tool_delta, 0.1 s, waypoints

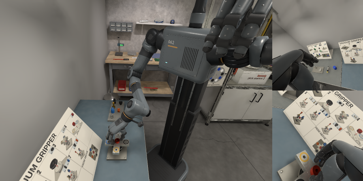R -78 607 475, 0 100 1, -92 0 -39, 32, tips 17 22 123, 26 71 124, 6 71 125, -13 40 66. L 179 41 262, 0 100 0, 74 0 67, 96, tips 17 13 122, 29 -106 123, 6 -107 125, -18 -107 121. Base. Camera 700, 2 51 86, 100 -4 0

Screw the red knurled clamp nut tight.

R500500500500501441500t500500500i500500500m500500500r500500501 L501501500500500500500 B500500500
